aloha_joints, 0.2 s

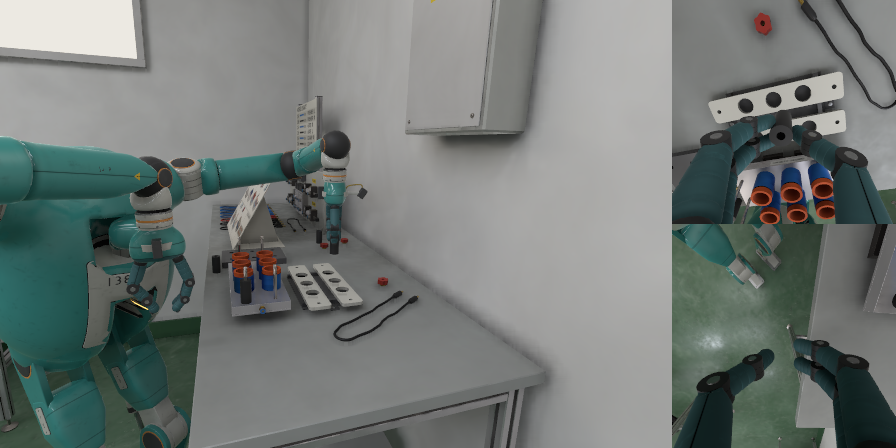R joints 108 57 -77 131 99 -82 47, 333 -81 93, 3 2 -100, 65 76 3, 21, tips 0 -19 146, 12 19 147, -12 18 147. L joints 91 74 -55 95 -84 104 -20, 498 306 154, -1 4 -100, 45 -89 -4, 14, tips 0 15 145, 12 -17 146, -12 -15 146. Torso joints 454. Base. Camera 873 -506 390, -41 89 -22, 91 42 2
[1.589, 1.285, -0.968, 1.657, -1.473, 1.822, -0.350, 0.11, 0.000, 0.015, 0.145, 0.012, -0.017, 0.146, -0.012, -0.015, 0.146, 1.894, 0.991, -1.345, 2.280, 1.723, -1.437, 0.828, 0.16, 0.000, -0.019, 0.146, 0.012, 0.019, 0.147, -0.012, 0.018, 0.147, 0.454, 0.000, 0.000, 0.000]

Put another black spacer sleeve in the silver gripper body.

[1.662, 1.263, -1.019, 1.723, -1.429, 1.806, -0.668, 0.00, 0.000, 0.004, 0.140, 0.012, -0.006, 0.143, -0.012, -0.007, 0.143, 1.891, 1.010, -1.357, 2.308, 1.713, -1.428, 0.957, 0.16, 0.000, -0.020, 0.146, 0.012, 0.018, 0.147, -0.012, 0.019, 0.147, 0.454, 0.000, 0.000, 0.000]
